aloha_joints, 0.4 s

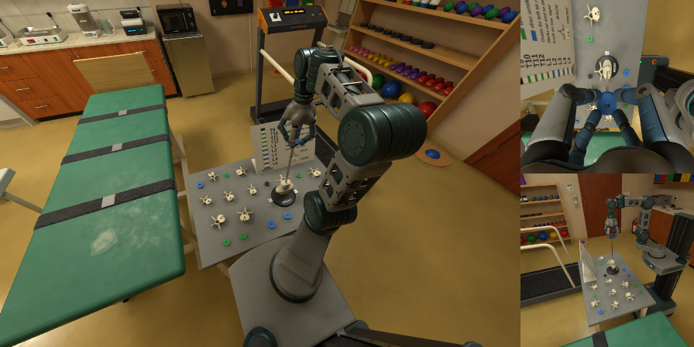R joints 55 -46 -8 103 -1 85 -143, 440 -179 416, 0 0 -100, -71 70 0, 34, tips 0 -25 157, 26 0 157, 0 28 157, -28 0 157. Torso joints 589. Base. Head -22 52. Camera 10 135 855, 58 -23 -78, -37 -93 0
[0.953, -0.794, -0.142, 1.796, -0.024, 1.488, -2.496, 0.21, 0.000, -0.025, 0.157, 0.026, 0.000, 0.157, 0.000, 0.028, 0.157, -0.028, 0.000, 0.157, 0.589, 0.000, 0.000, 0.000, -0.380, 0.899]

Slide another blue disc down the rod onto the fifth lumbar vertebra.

[0.957, -0.799, -0.142, 1.815, -0.018, 1.468, -2.501, 0.12, 0.000, -0.018, 0.154, 0.013, 0.001, 0.152, 0.001, 0.013, 0.150, -0.017, 0.001, 0.153, 0.589, 0.000, 0.000, 0.000, -0.379, 0.899]
